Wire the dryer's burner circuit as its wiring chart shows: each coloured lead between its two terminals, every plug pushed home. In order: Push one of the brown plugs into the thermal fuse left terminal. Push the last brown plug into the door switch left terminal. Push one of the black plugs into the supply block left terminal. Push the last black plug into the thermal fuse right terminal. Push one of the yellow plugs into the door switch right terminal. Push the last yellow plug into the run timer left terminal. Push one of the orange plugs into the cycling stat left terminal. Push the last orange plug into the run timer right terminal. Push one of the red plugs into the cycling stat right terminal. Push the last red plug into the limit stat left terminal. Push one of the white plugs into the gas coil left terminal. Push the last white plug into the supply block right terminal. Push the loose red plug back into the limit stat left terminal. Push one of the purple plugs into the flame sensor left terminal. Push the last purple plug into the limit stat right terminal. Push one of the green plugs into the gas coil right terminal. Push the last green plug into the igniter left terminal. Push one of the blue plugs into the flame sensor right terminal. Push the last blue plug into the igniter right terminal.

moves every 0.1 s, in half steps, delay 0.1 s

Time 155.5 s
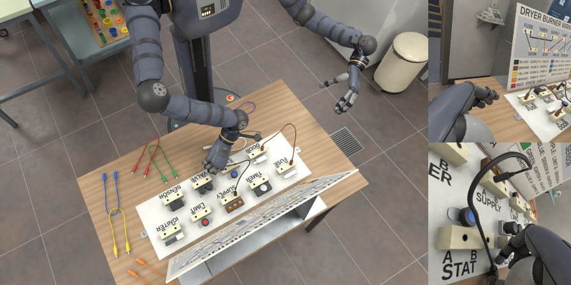C563 R484780367451587507484499401008t515530624i515564625m506543574r490540566l479539560e447689382 L593749420424559473473509596096t515512623i521394624m504394625r487393622l472396602e582743520

Rt500504500
Rt500504500i501494500
Rt500504500i501493500
Rt500504500i501493499
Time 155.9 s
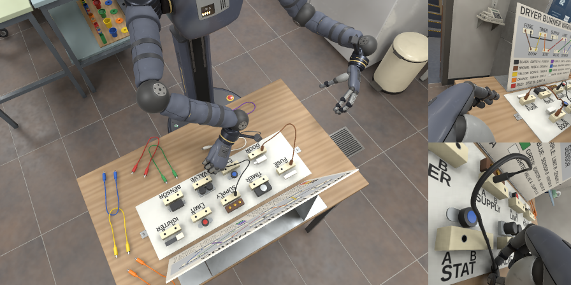C563 R484779366451587507484499401003t515535624i515562626m506543574r490540566l479539560e447689382 L593749420424559473473509596096t515512623i521394624m504394625r487393622l472396602e582743520

Rt500504500i501490499
Rt500499500i502490499
Rt500504498i501491497
Rt501509497i502488496m500500497r500500497l500500498
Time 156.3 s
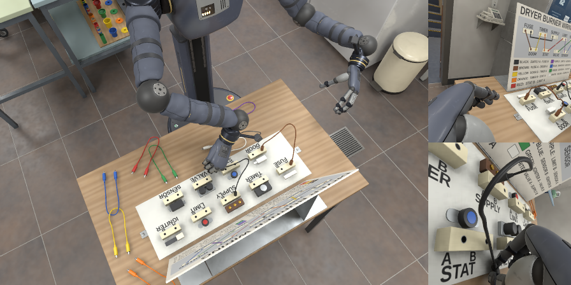C563 R484779366451587506484499401001t515535625i515560627m506543574r490540566l479539560e447689382 L593749420424559473473509596096t515512623i521394624m504394625r487393622l472396602e582743520

Rt501511497i502488495l501500497
Ri502486495m500500497r500500497
Rt501508498m500500497r500500497l501501497
Rm500500497r500500497
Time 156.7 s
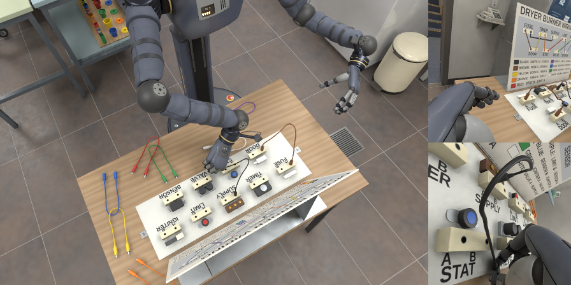C563 R484779366451587506484498401000t515538624i515560627m506543571r490540563l479539557e447689382 L593749420424559473473509596096t515512623i521394624m504394625r487393622l472396602e582743520

Rm500500497r500500497l500500498
Rm500500497r500500497l500500498
hold
R498508505m500500497r500501497l500501498
R500502504
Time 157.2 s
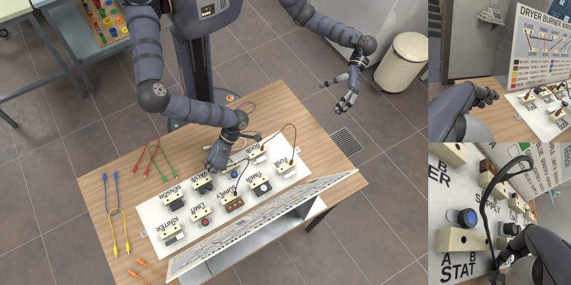C563 R484779366451587506484498401000t515538624i515560627m506544566r490540559l479540553e447689382 L593749420424559473473509596096t515512623i521394624m504394625r487393622l472396602e582743520

R499494503
R498486501i502487496m500501498r499501499l500501499
R498480501t501507498i501491498r499502499e498482496
R501480502t501505498i501493498m500500501r500501501l500500501
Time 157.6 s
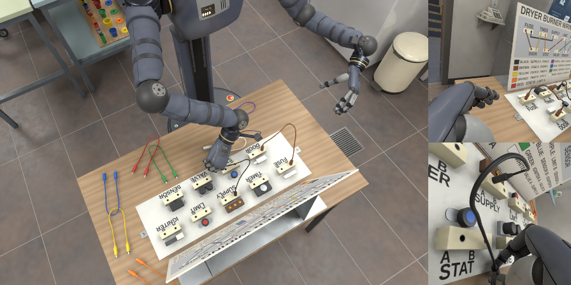C563 R484778367451587508485500401000t515536625i516558626m506544564r490541557l479541552e446687381 L594749419424559473473509596096t515512623i521394624m504394625r487393622l472396602e582744520

R503482501m500500503r500500502
R502488499t502507498r500499503l500499502
R498496501i501494498m500500502
hold
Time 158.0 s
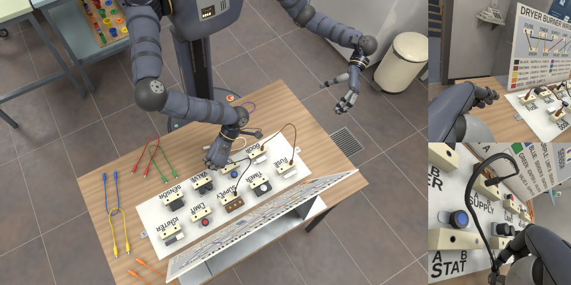C563 R484775367451587508485500401001t515536625i516558626m507544567r490541559l478540554e446685381 L594749420424559473473509596096t515512623i521394624m504394625r487393622l472396602e582744520

hold
R506492499499500494500
R513484498499498485500
R517476499500496476500
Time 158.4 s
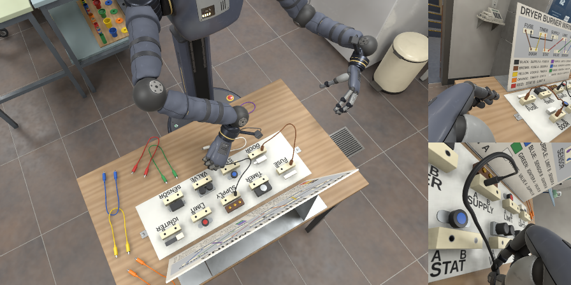C563 R485773367454588507485500401000t516536625i516559626m507544567r490541560l478540554e444684381 L594749419424559473473509596096t515512623i521394624m504394625r487393622l472396602e582744519

R521472499500496471500
R523470498498496468500
R523470498498496468500
R524470500498496468500
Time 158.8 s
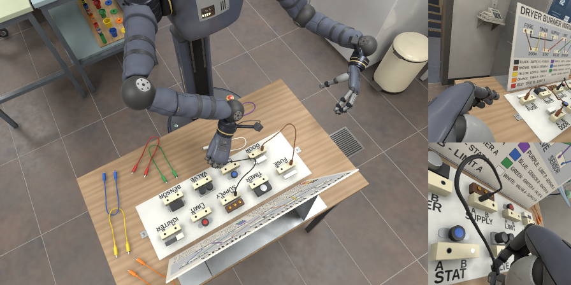C563 R491767366476597505489502401000t516536625i516559626m507544567r490541560l478540554e435680380 L593749420424559473473509596096t515512623i521394624m504394625r487393622l472396602e582744519

R525472501498496468500e462484500
R528476498500496467500
R533480495500496467500
R541488494498496468500
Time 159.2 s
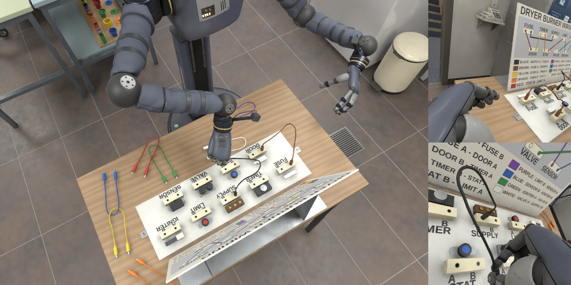C563 R497762366497600503492503400000t516536625i516559626m507544567r490541560l478540554e427678380 L593749420424559473473509596096t515512623i521394624m504394625r487393622l472396602e582744519

R548492495498496468500
R552494493498496468500
R554494492498496468500
R555496494498496468500e498516501
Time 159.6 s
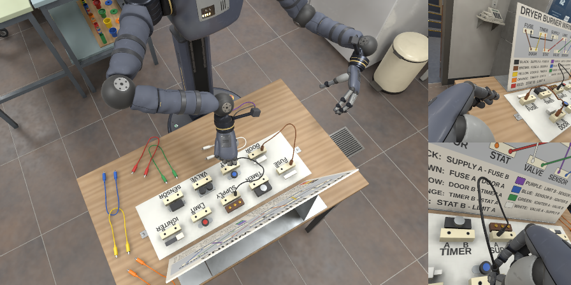C563 R508761364520598502496503400000t516536625i516559626m507544567r490541560l478540554e425682381 L593749420424559473473509596096t515512623i521394624m504394625r487393622l472396602e582744520

R557496495498494468500
R559496494498494468500t500508498i501491498
R558498492500496467500t501509497m500500499r500501499
R561508493500496471500t501510497i502489497m500500498r500501498l501501499e519530502
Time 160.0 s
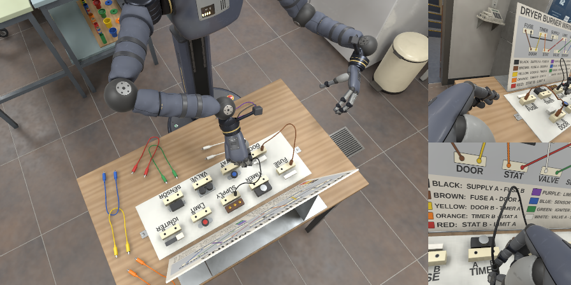C563 R522759363542591502500503400000t515536625i516559627m507544567r490541560l478540554e427687381 L593749420424559473473509596096t515512623i521394624m504394625r487393622l472396602e582743520

R562518495498498477500t501511497l501501498
R564522496499498479500t501510497i502488496m500501497r500501498
R564522496499498480500r500501498
R558522497499498483500l500501499e538534506
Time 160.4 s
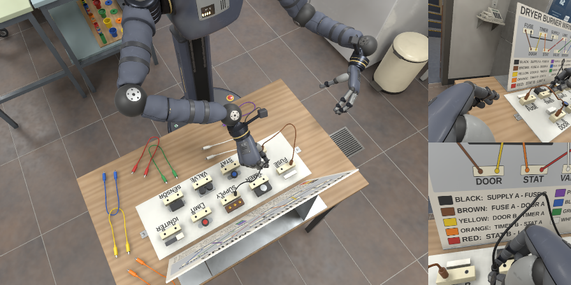C563 R536763362557582503503502400000t515536625i516558627m507545564r490543557l479541552e434695382 L594749420424559473473509596096t515512623i521394624m504394625r487393622l472396602e582743520

R550520498498498486500
R533518500497500490500
R516514501t501509497i501491497
R506510499501500497500t501508498
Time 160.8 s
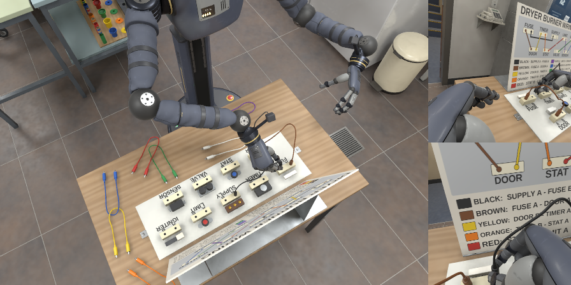C563 R545767361564577503504500400000t515536625i516558627m507545563r490543556l478542551e440700383 L594749419424559473473509596096t515512623i521394624m504394625r487393622l472396602e582744520

R504506498t501505498i501494498m500499502r500499501l500499501
R504504498499500498500m500499503r500499502l500499502
Rt501507498m500499503r500499503l501499503
R503502501m500499502l501499502
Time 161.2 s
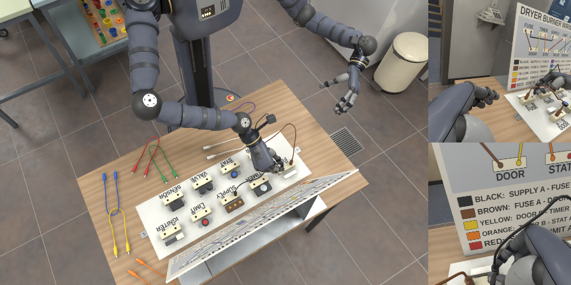C563 R546768361565576503504500400001t516536624i516558626m507544566r490542558l478541553e440701384 L593749419424559473473509596096t515512623i521394624m504394625r487393622l472396602e582744520

hold
hold
hold
R501502502496500502500i501493498m500500501
R502504504494500505500i501492498
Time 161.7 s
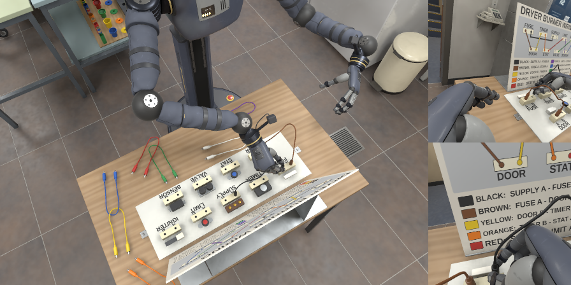C563 R547768361565576503504500400000t516536624i516559626m507543567r490542560l479540554e441702384 L593749420424559473473509596096t515512623i521394624m504394625r487393622l472396602e582744520

R503504505492500506500
R504504505492500506500m500501500
R503506505494500505500
R501506502
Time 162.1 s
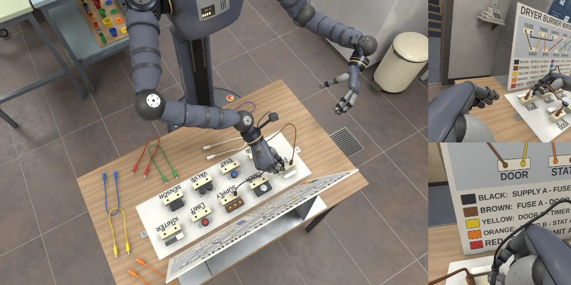C563 R547769362562579498504495400000t516536624i516559627m507544568r490542560l479540554e443702384 L593749420424559473473509596096t515512623i521394624m504394625r487393622l472396602e582744520

R500504500500500500500
hold
hold
R498504501t500509497i501491497m500500499
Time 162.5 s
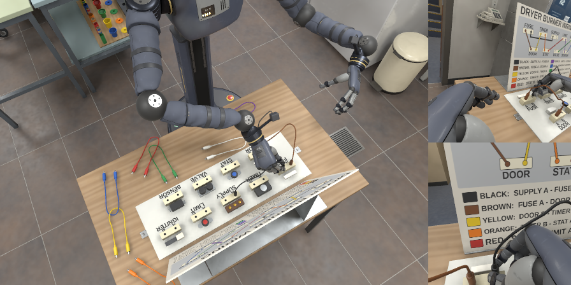C563 R547770362562579498504494400000t516536624i516559627m507544568r490542560l479540554e443703384 L593749420424559473473509596096t515512623i521394624m504394625r487393622l472396602e582744520

R499508503t501510497i502490497m500500498r500500499l500500499
R499508503t501511496i502489496m500500497r500501498l500501498
R500508500t501513496i502487496m500500497r500501497e504498500
R499510498t501514495i502485495l500501498
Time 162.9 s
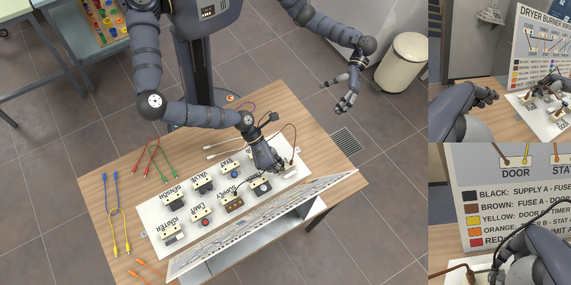C563 R547771362562579498504494400000t516537624i516558626m507544565r490542558l479541553e443703384 L593749420424559473473509596096t515512623i521394624m504394625r487393622l472396602e582744520

R500512500t501516495i503483494m500500498
Rt501517494i503481493
Rt500519493i503479492
Rr500501499
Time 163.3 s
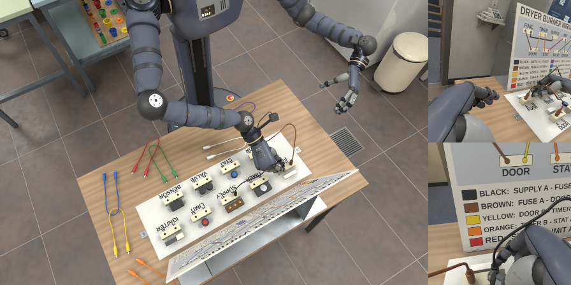C563 R547771362562578498504494400000t516538624i516558626m507545563r490543557l478542551e443703384 L593749420424559473473509596096t515512623i521394624m504394625r487393622l472396602e582744520

Rt501518493
hold
R500512500
R500514500
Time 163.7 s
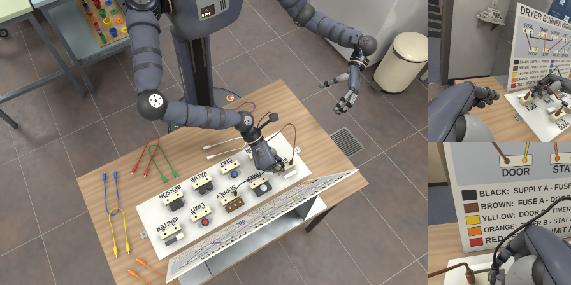C563 R547771362562578498504494400000t516538624i516558626m507545563r490543556l478542551e444703384 L593749420424559473473509596096t515512623i521394624m504394625r487393622l472396602e582744520

R498516501
R497516504
Rt499518493m500501500
hold
